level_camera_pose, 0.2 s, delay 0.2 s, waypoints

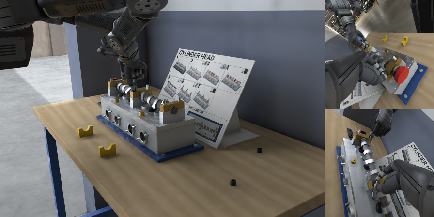R -109 268 1119, -1 100 -1, 33 1 94, 2, tips 11 29 104, 14 49 106, 5 38 53, -9 35 47, -18 35 43. L -167 269 1317, 0 100 0, -19 0 98, 2, tips 15 -29 104, 13 -49 106, 6 -38 53, -9 -35 47, -18 -35 43. Base. Camera 442, -1 30 95, 100 3 0
R473567530499600499533501594002t500500500i500500500m500500500r500500500l500500500 L458567579500600500481500598002t500500500i500500500m500500500r500500500l500500500 B500500500

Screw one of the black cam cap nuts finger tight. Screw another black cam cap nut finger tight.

R473567530500600500574500567000t505512496i502483493r501499500 L458567579500600500502500600000t500487496i503515494m500500501l501501500
